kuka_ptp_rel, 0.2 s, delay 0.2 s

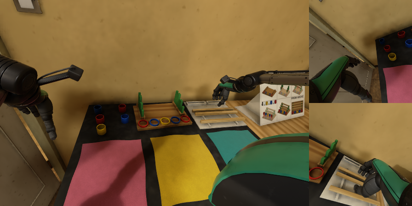R joints 43 118 -64 93 101 -23 21, 377 -693 946, 12 -2 -99, 81 -57 11, 37, tips 15 21 124, 21 73 125, 4 73 125, -12 74 122, -27 75 109. L joints 61 2 -40 100 13 -110 43, 539 -13 1006, 0 0 -100, -100 0 0, 96, tips 15 12 123, 21 -106 124, 4 -106 125, -13 -107 122, -28 -104 102. Torso joints 232. Base. Head -38 28. Camera 134 -56 1301, 62 -54 -56, -61 -79 9

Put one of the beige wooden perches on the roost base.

R: PTP_REL {A1 5.31, A2 -0.81, A3 -3.55, A4 -4.32, A5 5.30, A6 -3.89, A7 -11.54}
R: GRIP(37.1)
